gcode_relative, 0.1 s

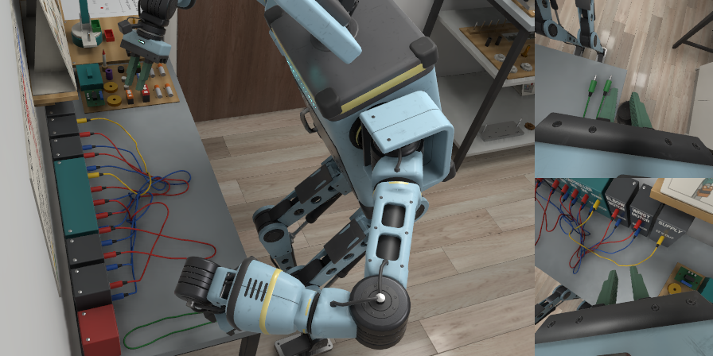R 483 -275 182, 38 34 -86, 67 -74 0, 23. L 384 362 66, -51 -2 -86, -5 100 0, 23. Base. Camera 668 898 1110, -32 -62 -72, -94 33 13

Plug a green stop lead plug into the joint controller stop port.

G4 P0
